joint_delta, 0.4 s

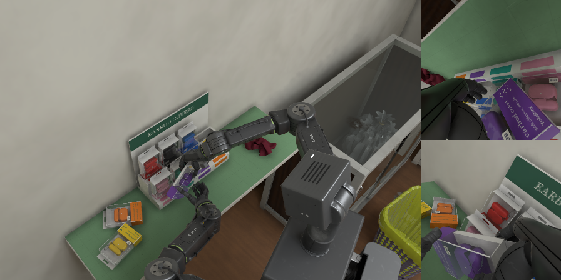R joints 82 62 -93 112 58 -53 66, 539 -213 1051, -3 23 -97, 100 -1 -3, 27, tips 13 17 105, 17 57 106, 4 55 105, -10 52 102, -23 55 92. L joints 71 4 -110 91 -9 -49 -35, 526 -176 1010, 96 -27 9, 12 68 72, 81, tips 13 19 99, 17 -98 99, 4 -98 100, -10 -99 97, -24 -96 80. Torso joints 833. Base. Camera 93 479 2207, 30 -57 -76, -87 -49 3

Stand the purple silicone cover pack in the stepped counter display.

R500500500500500500500485t501524493i499485496m500492497r500497499l500501500 L511492497464508539508500t500494503i500505503m500505503r500505503l500505503 B500500500
